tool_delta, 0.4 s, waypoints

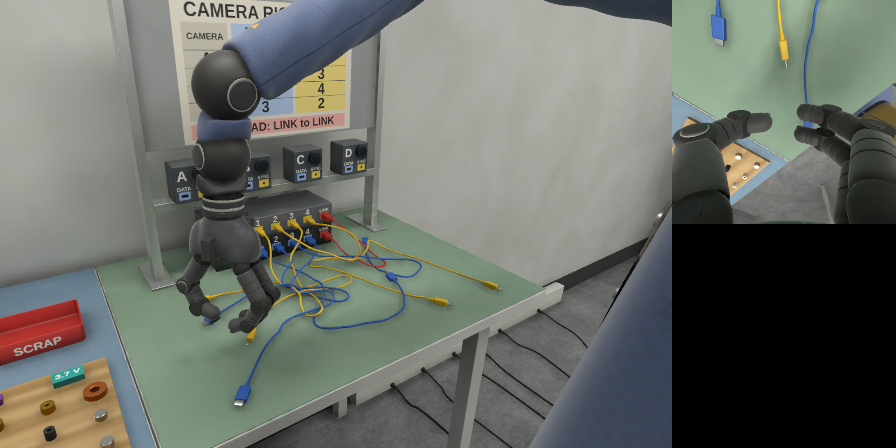R -166 410 586, -3 100 -8, 94 0 -33, 27, tips 0 -26 158, 15 24 160, -15 24 160. Base. Camera 1296, 1 38 93, 100 -2 0

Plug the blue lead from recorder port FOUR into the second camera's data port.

R450555532498502476501t500500500i500500500m500500500 B500500500
